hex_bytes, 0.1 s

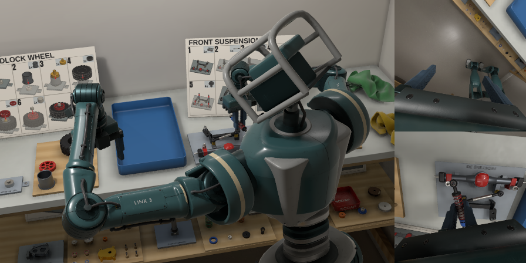R 109 1127 1624, 0 100 0, -89 0 -46, 17. L -283 905 1139, 0 100 0, 79 0 62, 110. Base. Camera 1213, -2 58 81, 100 3 0

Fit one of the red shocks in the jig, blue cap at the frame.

7AF93D80E7F8800958FFF800800800800800800000800800800
